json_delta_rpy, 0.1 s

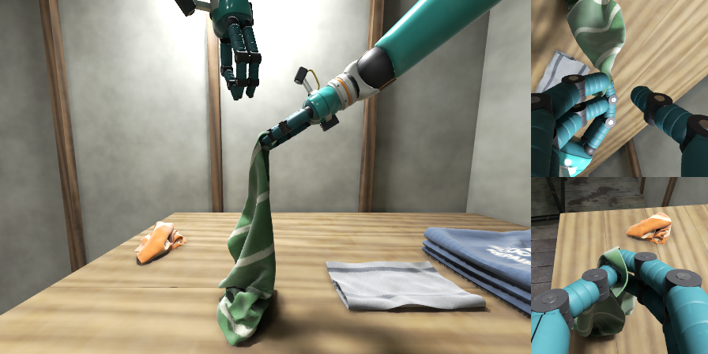R 572 -9 1146, 12 84 -53, 99 -10 7, 0, tips 0 -7 146, 12 3 147, -12 6 148. L 549 48 1236, 26 -10 -96, 82 54 17, 18, tips 0 18 146, 12 -17 147, -12 -17 147. Base. Head 0 6. Camera 200 0 1107, 99 0 -10, 0 -100 0

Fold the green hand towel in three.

{"left": {"grip": 0.17, "thumb": {"thumb_x": 0.0, "thumb_y": 3.7, "thumb_z": -0.3}, "index": {"index_x": 0.0, "index_y": -3.4, "index_z": 0.0}, "middle": {"middle_x": 0.0, "middle_y": -3.5, "middle_z": -0.3}}}
